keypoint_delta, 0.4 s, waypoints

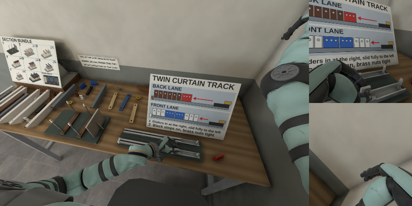R 477 182 439, 0 100 0, 20 0 98, 81, tips 13 -10 103, 18 89 104, 3 89 105. L 96 579 222, 77 61 -17, -23 1 -97, 12, tips 13 -27 104, 17 -51 105, 3 -52 105. Base. Head 12 46. Camera 623, -1 75 66, 100 1 0

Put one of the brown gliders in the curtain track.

R500500500 L498477501499499495501499504t500500500i500499500m500500500 E501500
